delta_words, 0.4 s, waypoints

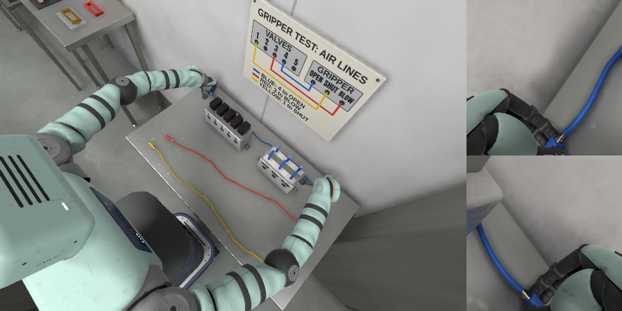R 404 867 262, 6 99 -10, 69 3 72, 12, tips 13 24 105, 18 48 106, 4 48 106. L -72 868 751, -12 98 13, -72 0 -69, 11, tips 13 -26 105, 18 -50 106, 4 -50 106. Base. Camera 882, 4 91 42, 100 -5 0

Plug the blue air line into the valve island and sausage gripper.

R down 1 close 12t503532486i498477489m500490495 L down 1 tipaway 0 close 11t505464480i499522488m500512493 B500500500
